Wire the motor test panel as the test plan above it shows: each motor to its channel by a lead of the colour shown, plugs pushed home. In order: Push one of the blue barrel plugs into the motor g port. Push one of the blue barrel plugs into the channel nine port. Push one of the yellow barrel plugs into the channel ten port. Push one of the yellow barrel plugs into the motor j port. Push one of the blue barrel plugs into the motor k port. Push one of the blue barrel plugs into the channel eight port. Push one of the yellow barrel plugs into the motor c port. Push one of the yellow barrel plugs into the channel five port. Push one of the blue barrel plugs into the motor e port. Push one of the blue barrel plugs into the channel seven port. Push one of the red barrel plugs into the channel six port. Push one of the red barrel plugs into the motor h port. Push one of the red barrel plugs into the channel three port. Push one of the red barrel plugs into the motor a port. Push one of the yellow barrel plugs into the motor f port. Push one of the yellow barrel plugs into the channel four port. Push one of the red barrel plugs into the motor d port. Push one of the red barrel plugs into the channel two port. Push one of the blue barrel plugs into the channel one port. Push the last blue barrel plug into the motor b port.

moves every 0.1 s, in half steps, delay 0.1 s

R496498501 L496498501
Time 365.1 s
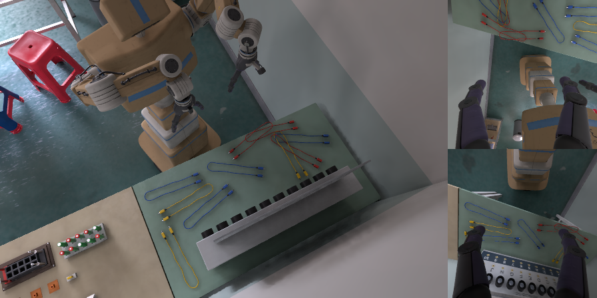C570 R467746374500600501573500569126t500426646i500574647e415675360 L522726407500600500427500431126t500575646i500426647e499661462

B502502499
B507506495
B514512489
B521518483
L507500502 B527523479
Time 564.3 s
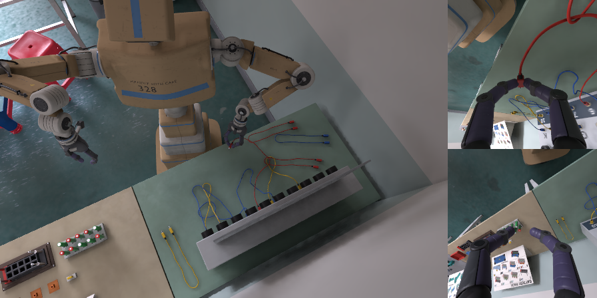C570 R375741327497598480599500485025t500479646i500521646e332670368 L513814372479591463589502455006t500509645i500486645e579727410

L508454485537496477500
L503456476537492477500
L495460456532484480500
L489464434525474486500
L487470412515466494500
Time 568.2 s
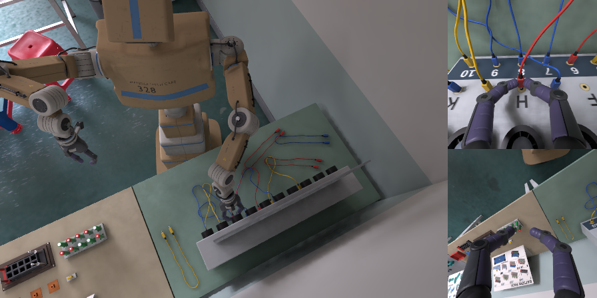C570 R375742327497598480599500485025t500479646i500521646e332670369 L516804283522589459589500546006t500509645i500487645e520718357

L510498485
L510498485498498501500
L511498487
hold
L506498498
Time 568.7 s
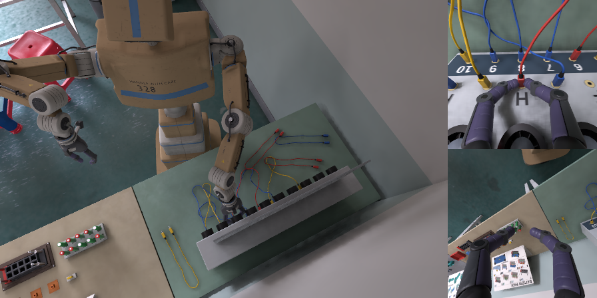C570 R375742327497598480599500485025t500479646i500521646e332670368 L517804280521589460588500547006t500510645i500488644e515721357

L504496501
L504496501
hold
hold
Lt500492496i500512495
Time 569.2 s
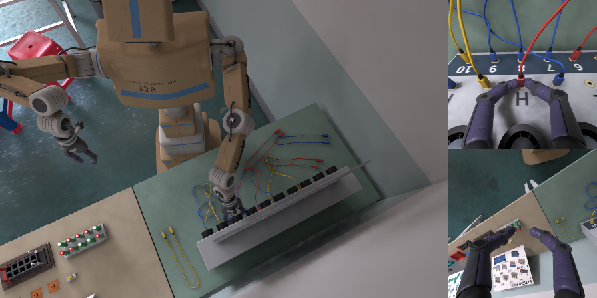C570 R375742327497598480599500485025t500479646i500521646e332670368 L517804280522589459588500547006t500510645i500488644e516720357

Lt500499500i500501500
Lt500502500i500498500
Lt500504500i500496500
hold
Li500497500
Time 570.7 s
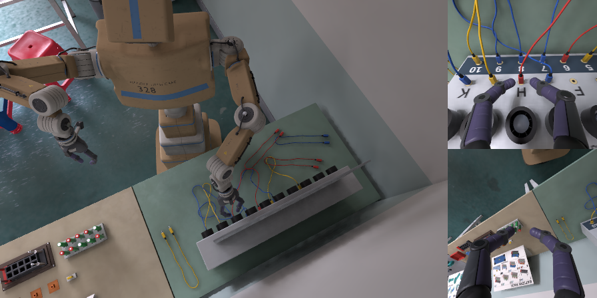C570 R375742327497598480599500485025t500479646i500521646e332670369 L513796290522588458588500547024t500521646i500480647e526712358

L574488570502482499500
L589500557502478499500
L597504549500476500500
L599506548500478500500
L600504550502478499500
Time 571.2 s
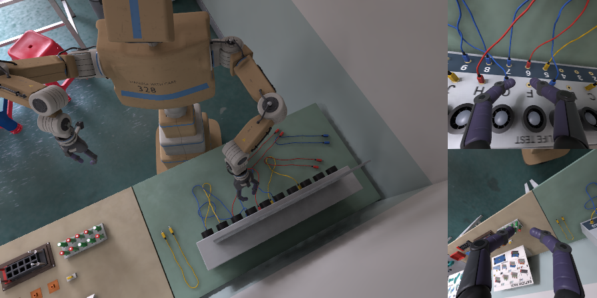C570 R375742327497598480599500485025t500479646i500521646e332670369 L534795307529588462578501562024t500521646i500480647e545708366

L600500550500478500500e557496540
L599496548499478498500
L600494550499476498500
L595494549500478500500
L598496551500478500500
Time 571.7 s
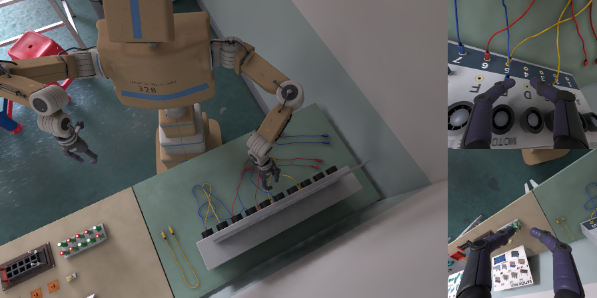C570 R375741327497598480599500485025t500479646i500521646e332670369 L561795320537588469564501577024t500521646i500480647e561707378

L596496551499478498500
L592494551499478498500e533498542
L589500549499478498500
L591510549499478498500
L588524545499478498500
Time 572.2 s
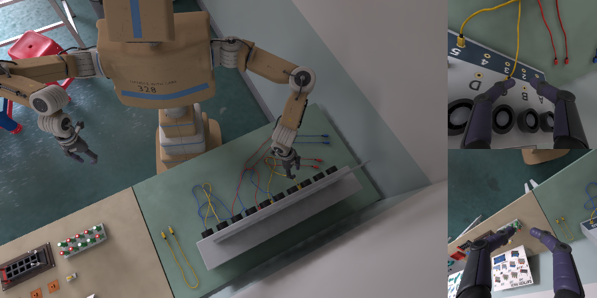C570 R375741327497598480599500485025t500479646i500521646e332670369 L586795334543587477547501588024t500521646i500480647e573708393

L586536544499478498500
L585546542499480498500
L580552537499482498500
L577556536499482498500
L571558536499484498500
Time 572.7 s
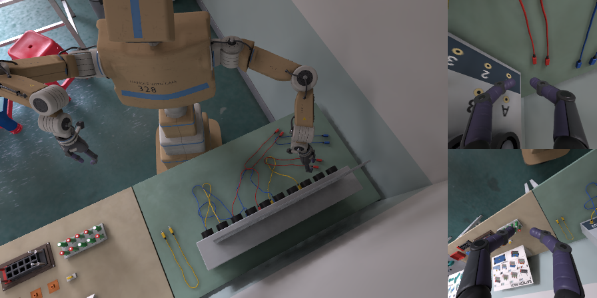C570 R375741327497598480599500485025t500479646i500521646e332670369 L609808345547587486529500596024t500521646i500480647e576714400

L556556528499488498500
L529548514498494499500
L508534506
L499516502
hold
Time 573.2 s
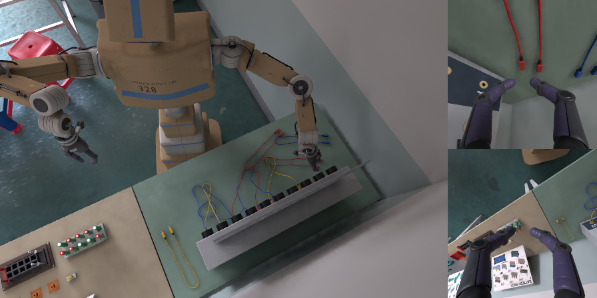C570 R375741327497598480599500485025t500479646i500521646e332670369 L620821350549587489522500598024t500521646i500480647e575723398

L496496501500500500500
hold
hold
L498508501
L498522501500498500500
L496534501500496500500
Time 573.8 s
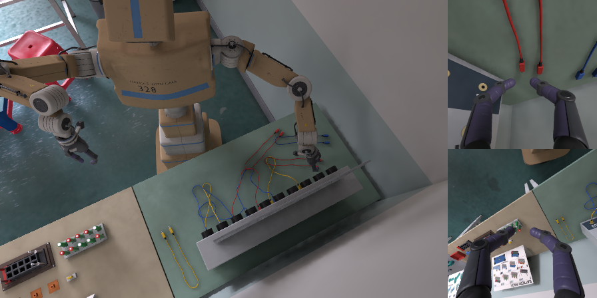C570 R375741327497598480599500485025t500479646i500521646e332670369 L620823350549587489522500598024t500521646i500480647e574724397

L494538502500496500500
L494532502499496498500
L495524504
L497512503498498501500
hold
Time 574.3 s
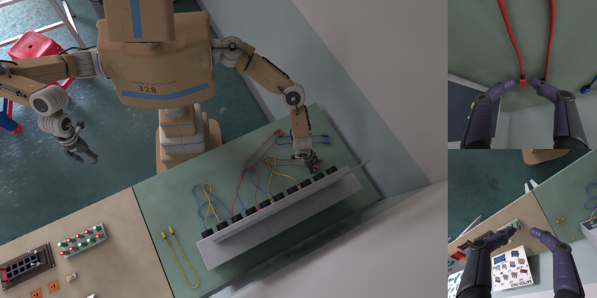C570 R375741327497598480599500485025t500479646i500521646e332670369 L619831350550586491518500598024t500521646i500480646e570731393

Li500499500
hold
Lt500496500i500504500
L499500502
hold
Lt500496500i500505500
L501500502t500496500i500505500
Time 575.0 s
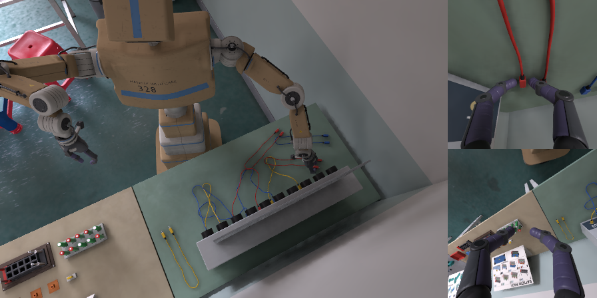C570 R375742327497598480599500485025t500479646i500521646e332670368 L619831350549587491518500598019t500519646i500483647e570731393

Lt500496500i500505500
Lt500495500i500505500
L498498501t500495500i500505500
L498496501t500495500i500505500
L498496501t500499499i500502499
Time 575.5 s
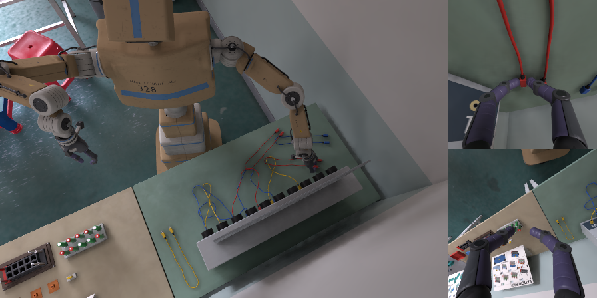C570 R375742327497598480599500485025t500479646i500521646e332670368 L619831350549587491518500598010t500515647i500489647e570731393

L498492501t500489495i500516492
L498482501t500479489i500530482
L499466502t500478489i500530482
L497450505t500485493i500521489
L500440506t500488495i500518492
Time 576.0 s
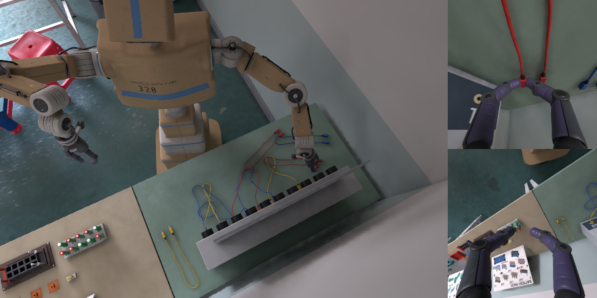C570 R375741327497598480599500485025t500479646i500521646e332670369 L619827349549587491518500598006t500513645i500491646e571729394

L499448502t500487494i500520490
L498464501t500484492i500524487
L498480501t500485493i500523488
Lt500488495i500518491
L499494502
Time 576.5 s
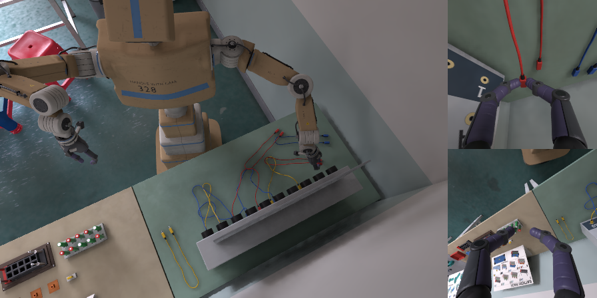C570 R375741327497598480599500485025t500479646i500521646e332670368 L620818350549587490518501598006t500513645i500490646e575722398

hold
Lt500492499i500511494
Lt500480491i500519487
hold
Lt500481491i500519488
Lt500483492i500521488
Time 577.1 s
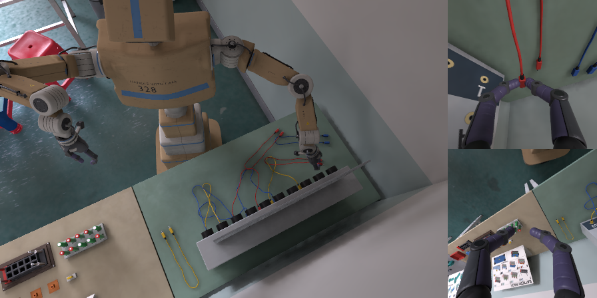C570 R375741327497598480599500485025t500479646i500521646e332670369 L620818350549587491518500598006t500511646i500488645e575722398

hold
hold
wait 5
L497494503
hold
hold
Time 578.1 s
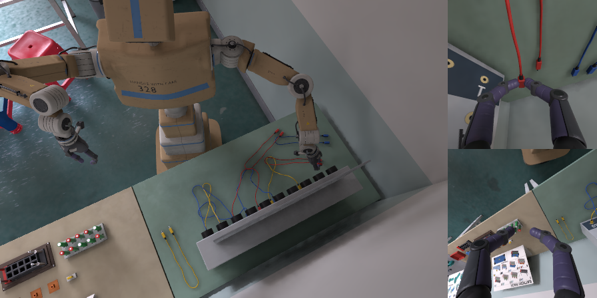C570 R375741327497598480599500485025t500479646i500521646e332670369 L620817350549587491518500598006t500510645i500488645e575722398

hold
L496472501
L494446502500502500500
L489426505500510500500
L481420507500518500500e517460539
L472432504500528500500
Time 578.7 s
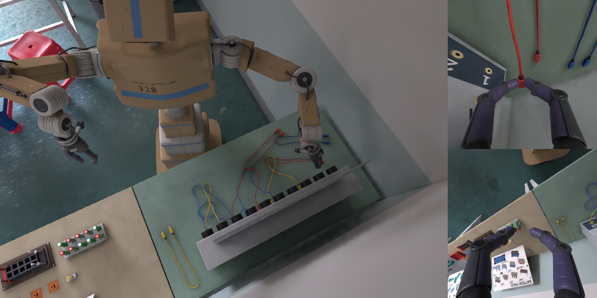C570 R375741327497598480599500485025t500479646i500521646e332670369 L619808350549587489521501598006t500510645i500488645e578717403

L466450499500534500500
L464466498502538499500
L464476498502540499500
L466482497500538500500
L465484495498538501500
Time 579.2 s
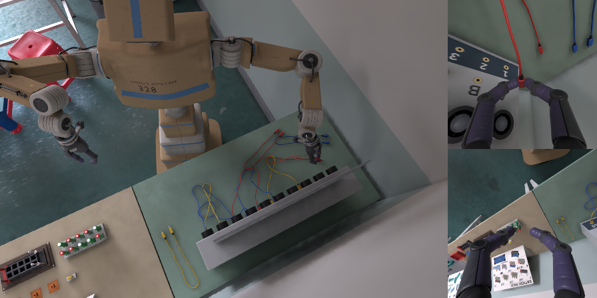C570 R375741327497598480599500485025t500479646i500521646e332670368 L610797349543587475550500587006t500510645i500488645e581712416

L465488495498540501500
L466490497500540500500
L467496495500540500500
L469508492500538500500
L474532489500534500500
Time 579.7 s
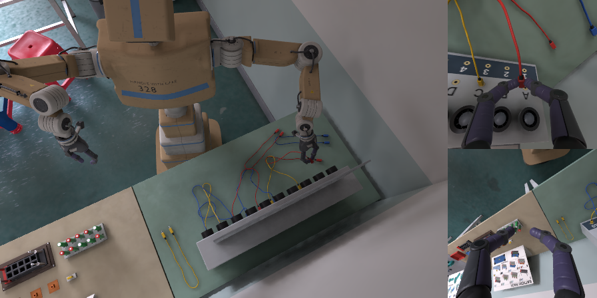C570 R375741327497598480599500485025t500479646i500521646e332670368 L602795347532586461577500563006t500510645i500488645e582714425

L480554483498528501500
L495566476498516501500
L505572476
L505572474
L499568473
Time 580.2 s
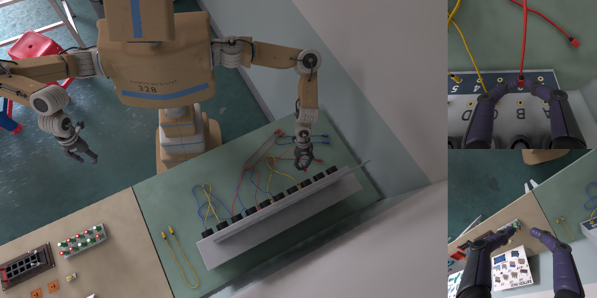C570 R375741327497598480599500485025t500479646i500521646e332670368 L599809341523587456589500546006t500510645i500488644e582716418

L477544469
L456520463
L445506460
L447502459
L462504461500500500500
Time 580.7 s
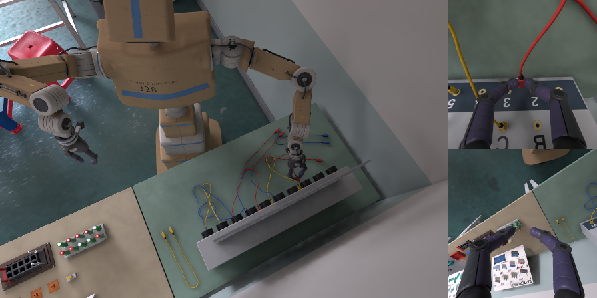C570 R375741327497598480599500485025t500479646i500521646e332670369 L592820331523586455589500546006t500510645i500488644e578722405

L477508463
L489504476
L496498493
hold
hold
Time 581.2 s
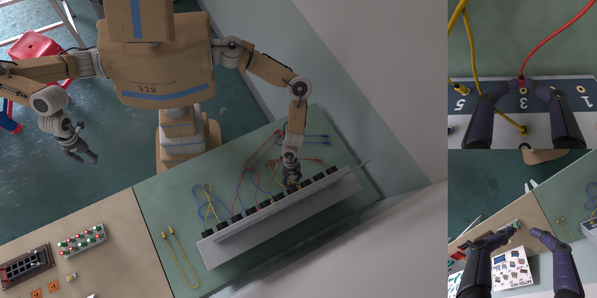C570 R375742327497598480599500485025t500479646i500521646e332670369 L587822324523586455589500546006t500510645i500488644e574724397

L506498492
L512498484499502498500
L511498482
L510498483
L508498483
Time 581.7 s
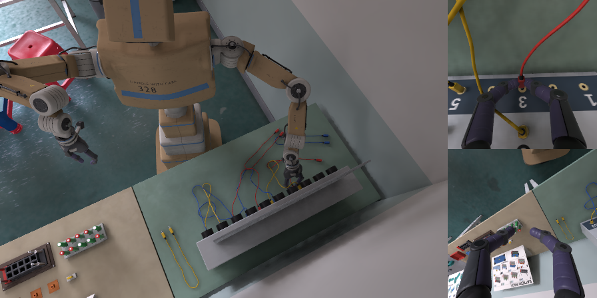C570 R375741327497598480599500485025t500479646i500521646e332670369 L589823321523586455589500545006t500510645i500488644e573725395

L506496484
L505496482
L507496481e485502477
L505496482
L503496489
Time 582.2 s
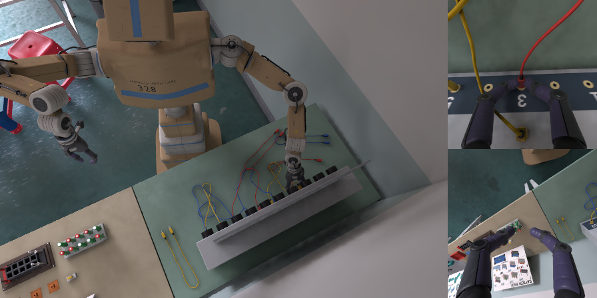C570 R375741327497598480599500485025t500479646i500521646e332670368 L591823318523587455589500545006t500510645i500488644e571726391

L501496496
L498496501
hold
hold
hold
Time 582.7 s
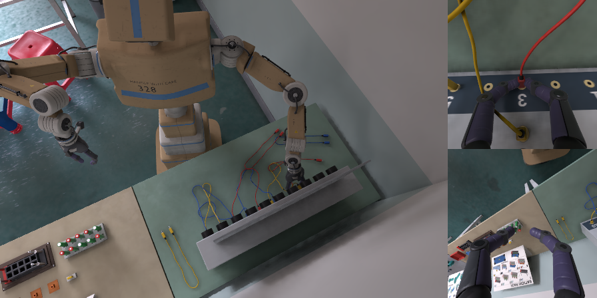C570 R375742327497598480599500485025t500479646i500521646e332670368 L590823318523586455589500545006t500510645i500488644e571725391

Lt500513500i500490503
Lt500515501i500488504
Lt500516501i500487504
Lt500505501i500489503
Lt500498500
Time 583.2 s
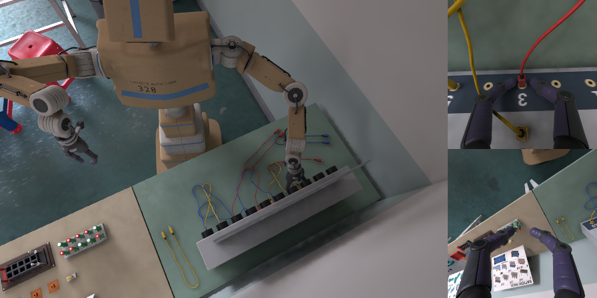C570 R375742327497598480599500485025t500479646i500521646e332670368 L591823317523586455589500545028t500524646i500479647e571725391

Li500496500
L495486510t500497500i500499500
L492472521i500501499
L485450535i500502499
L477428544i500503499
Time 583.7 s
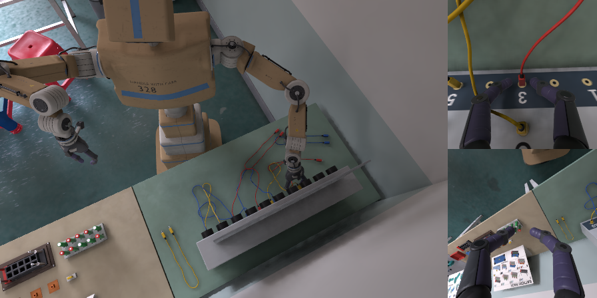C570 R375742327497598480599500485025t500479646i500521646e332670369 L590821319523586455589500545031t500521646i500474648e573723394

L475414551500498500500i500503499
L480408552500496500500i500503499
L494418552501488502500i500503500
L515438552502476501500
L535464548502468501500
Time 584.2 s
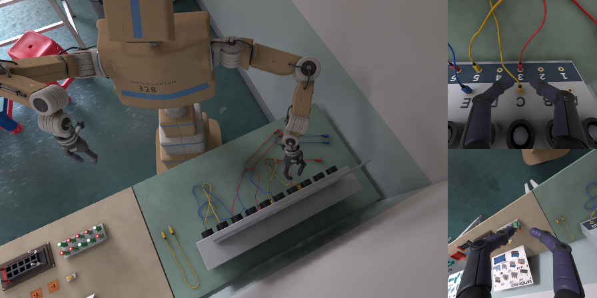C570 R375741327497598480599500485025t500479646i500521646e332670368 L586799333526586456586500551026t500521646i500478647e581713413

L548482542502464499500i500501500
L552494537502462499500
L554498536500462500500
L552504537500462500500
L548510538502462499500
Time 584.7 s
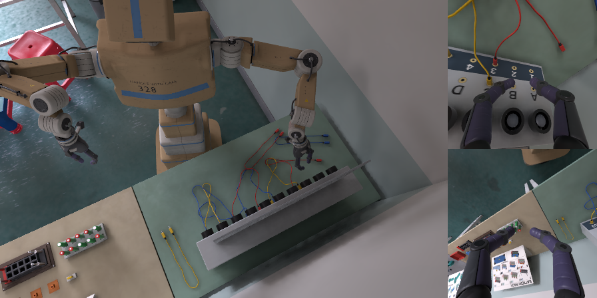C570 R375741327497598480599500485025t500479646i500521646e332670368 L598796343537586465567501574025t500521646i500479647e581713416

L550520536502462499500e496500480
L552532535499462498500e496502478
L551538533499464498500
L551544533500464500500
L549548534500464500500
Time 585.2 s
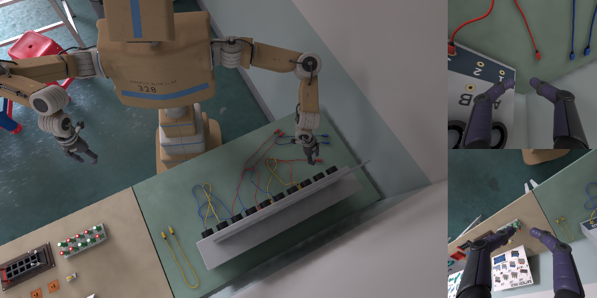C570 R375741327497598480599500485025t500479646i500521646e332670368 L612803352547586481538500592025t500521646i500479647e581714413

L550556537500464500500
L540558530499472498500
L520552517499486498500
L504536507
L499516502500498500500
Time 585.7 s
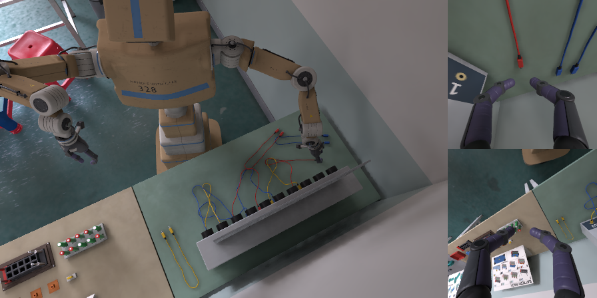C570 R375741327497598480599500485025t500479646i500521646e332670368 L623819360550586494513500599025t500521646i500479647e578721405

hold
hold
hold
L498508501498498501500
L499520498498496501500
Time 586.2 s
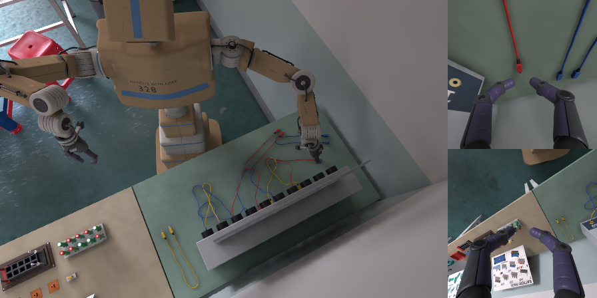C570 R375741327497598480599500485025t500479646i500521646e332670368 L624821360550587494512500599025t500521646i500479647e577723403

L501530498500494500500
L501534498500494500500
L501532498499494498500
L501524498498494499500
L499510498
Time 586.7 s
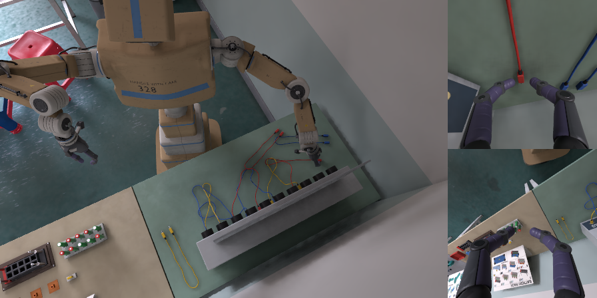C570 R375741327497598480599500485025t500479646i500521646e332670368 L624830359550587497507500600025t500521646i500479647e573730398

L496500501500500500500
hold
hold
Lt500495500i500506500
hold
hold
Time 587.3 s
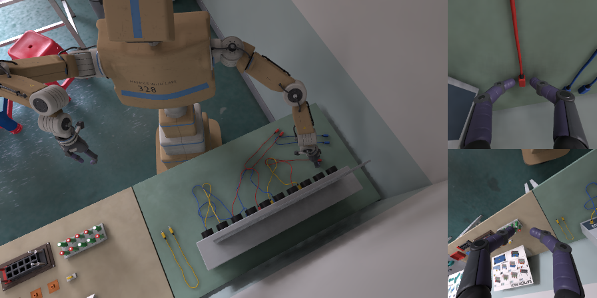C570 R375741327497598480599500485025t500479646i500521646e332670368 L625831359550586497505500600024t500521646i500480647e572731396

L498500501t500494500i500506500
Lt500494500i500506500
L498498499i500506500
Lt500493499i500506499
L499498498t500493497i500509496
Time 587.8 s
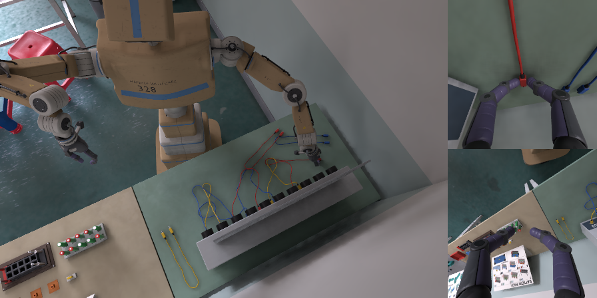C570 R375742327497598480599500485025t500479646i500521646e332670368 L625831359550586497505500600010t500515647i500488647e572731396

L499496498t500483492i500523488
Lt500474485i500536476
L498492501i500536476
L497478503t500481490i500528483
L497462503t500488495i500520490
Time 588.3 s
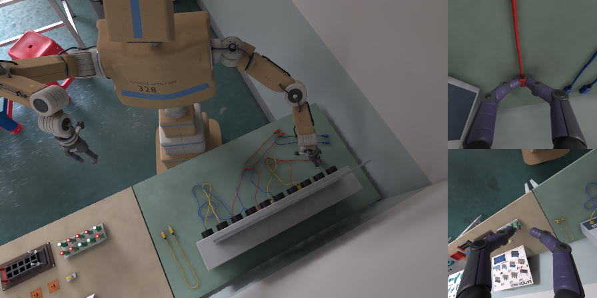C570 R375741327497598480599500485025t500479646i500521646e332670368 L625831358550587497506500600005t500512645i500490646e572731396

L495450504i500519491e514462513
L495442504
L497450505t500486493i500521489
L499462504t500483492i500525486
L499478502t500484492i500524487
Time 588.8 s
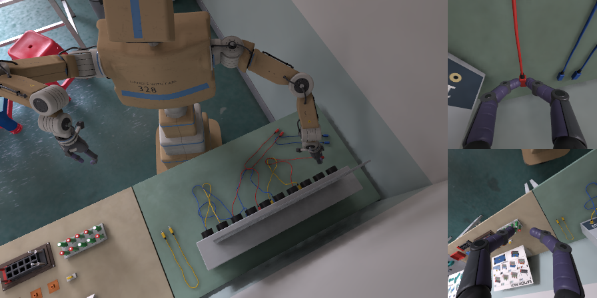C570 R375741327497598480599500485025t500479646i500521646e332670369 L624820359550587496506501600006t500513646i500490646e576723401

Lt500488495i500519491
hold
hold
Lt500490497i500509495
Lt500479490i500518488
L499496502
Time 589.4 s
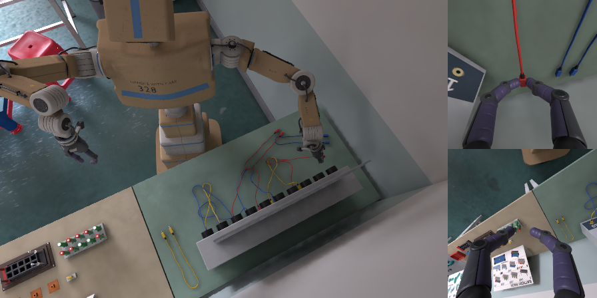C570 R375741327497598480599500485025t500479646i500521646e332670369 L624817359550587497506501600007t500512646i500489646e577721402

Lt500481490i500521487
Lt500484491
Lt500485492
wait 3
L496472501
L496448501
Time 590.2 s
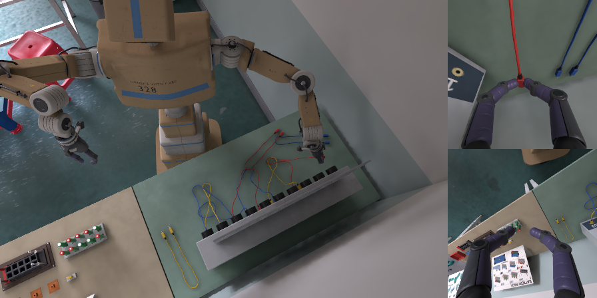C570 R375741327497598480599500485025t500479646i500521646e332670369 L624817359550587497506501600006t500509645i500486645e577721402

L496432501500508500500
L493428498500518500500
L491442496500526500500
L486464496500532500500
L484478494500536500500
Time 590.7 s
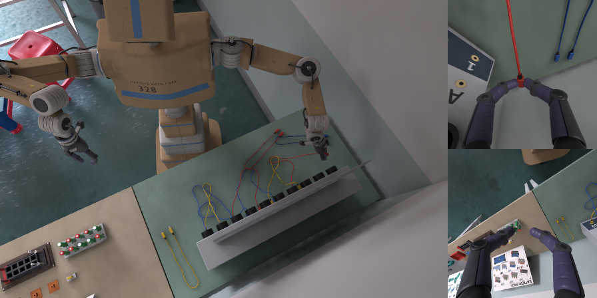C570 R375741327497598480599500485025t500479646i500521646e332670369 L623802358549587490517501598006t500509645i500486645e580715411

L483482492500538500500
L483486490500538500500
L481486491500538500500
L483488492500536500500
L484488494499538498500
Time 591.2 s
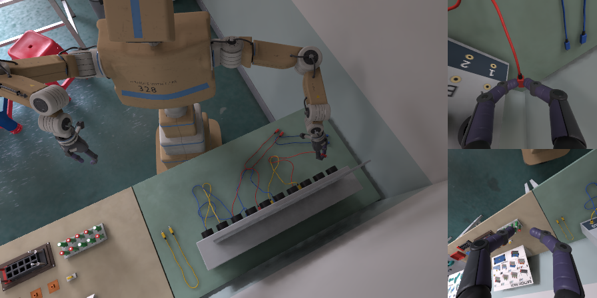C570 R375741327497598480599500485025t500479646i500521646e332670369 L619799355543587475549500587006t500509645i500486645e582714422

L484488494500538500500
L483488492500536500500
L483488490498536501500
L485488490500538500500
L488494487500538500500
